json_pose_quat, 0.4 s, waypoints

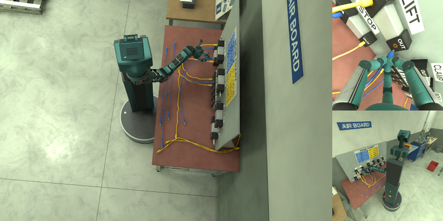R -128 580 246, 27 77 -58, 91 -1 41, 0, tips 0 -10 154, 5 3 152, -9 5 154. Base. Camera 805 -21 2122, -29 9 -95, 22 98 3
{"arm": {"position": [-0.128, 0.580, 0.246], "rotation": [0.159, -0.566, -0.684, -0.432], "gripper": 0.000, "thumb": [0.000, -0.010, 0.154], "index": [0.005, 0.003, 0.152], "middle": [-0.009, 0.005, 0.154]}, "base": [0.000, 0.000, 0.000]}

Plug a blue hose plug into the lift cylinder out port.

{"arm": {"position": [-0.127, 0.584, 0.240], "rotation": [0.161, -0.566, -0.684, -0.431], "thumb": [0.000, -0.001, 0.150], "index": [-0.002, -0.002, 0.148], "middle": [0.002, -0.001, 0.148]}}
